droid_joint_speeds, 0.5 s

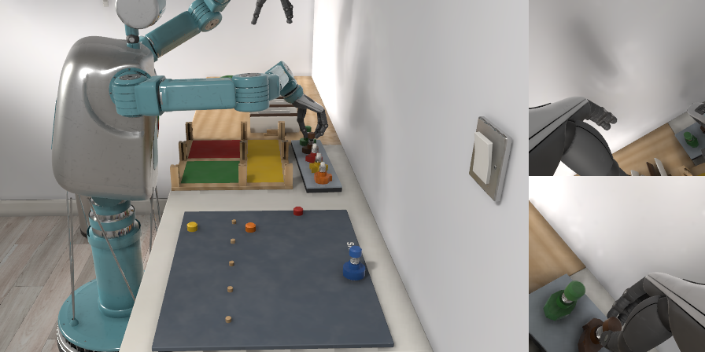R joints 107 23 -96 88 56 -76 77, 646 -92 81, 1 -3 -100, 99 -10 1, 16, tips 15 31 124, 21 62 125, 4 63 125. L joints 127 12 -55 73 65 -115 51, 562 81 413, 0 0 -100, -100 0 0, 96, tips 15 12 123, 21 -106 124, 4 -106 125. Torso joints 186. Base. Camera 103 -1614 652, 23 88 -41, 97 -25 0

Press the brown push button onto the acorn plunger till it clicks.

[-0.01, 0.01, 0.00, 0.01, -0.01, 0.00, 0.01, 0.99, 0.000, 0.000, 0.000, 0.000, 0.000, 0.000, 0.000, 0.000, 0.000, 0.00, 0.00, 0.00, 0.00, 0.00, 0.00, 0.00, 0.00, 0.000, 0.000, 0.000, 0.000, 0.000, 0.000, 0.000, 0.000, 0.000, 0.000, 0.000, 0.000, 0.000]
